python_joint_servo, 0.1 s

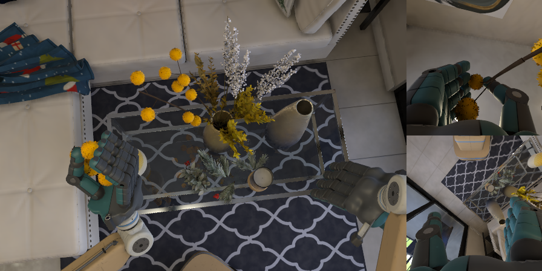R joints 80 -10 37 11 -112 -58, 617 44 1239, 0 -1 -100, 1 100 -1, 156, tips 0 -96 181, 43 93 184, 14 93 184, -14 93 184, -43 93 184. L joints -26 50 120 88 82 -145, 313 577 1407, 37 57 73, -68 71 -21, 28, tips 0 34 180, 43 -20 183, 14 -20 183, -14 -20 183, -43 -20 183. Torso joints 720. Camera 346 318 2223, 17 13 -98, 62 -78 0
right.servo_j([1.403, -0.179, 0.652, 0.184, -1.949, -1.017])
right.gripper.move(0.156)
right.move_thumb(0.000, -0.096, 0.181)
right.move_index(0.043, 0.093, 0.184)
right.move_middle(0.014, 0.093, 0.184)
right.move_ring(-0.014, 0.093, 0.184)
right.move_little(-0.043, 0.093, 0.184)
left.servo_j([-0.461, 0.870, 2.090, 1.528, 1.423, -2.530])
left.gripper.move(0.028)
left.move_thumb(0.000, 0.034, 0.180)
left.move_index(0.043, -0.020, 0.183)
left.move_middle(0.014, -0.020, 0.183)
left.move_ring(-0.014, -0.020, 0.183)
left.move_little(-0.043, -0.020, 0.183)
torso.move(0.720)

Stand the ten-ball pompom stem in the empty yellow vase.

right.servo_j([1.405, -0.177, 0.644, 0.186, -1.944, -1.017])
left.servo_j([-0.512, 0.826, 2.011, 1.465, 1.475, -2.375])
left.gripper.move(0.013)
left.move_thumb(0.000, 0.009, 0.172)
left.move_index(0.043, -0.009, 0.179)
left.move_middle(0.014, -0.008, 0.179)
left.move_ring(-0.014, -0.007, 0.178)
left.move_little(-0.043, -0.009, 0.179)
